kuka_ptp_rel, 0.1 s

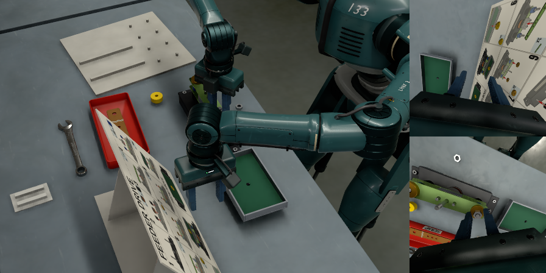R joints 97 27 -99 108 -85 82 -129, 402 -59 116, -1 1 -100, -48 87 1, 26. L joints 98 32 -98 67 -82 89 -60, 578 222 158, 0 -1 -100, 100 -8 0, 50. Torso joints 405. Base. Camera 933 973 1128, -31 -65 -69, -90 44 -2

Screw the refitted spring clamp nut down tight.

R: PTP_REL {A1 0.55, A2 0.05, A3 -0.61, A4 0.13, A5 0.39, A6 -0.78, A7 -2.43}
R: GRIP(0.1)
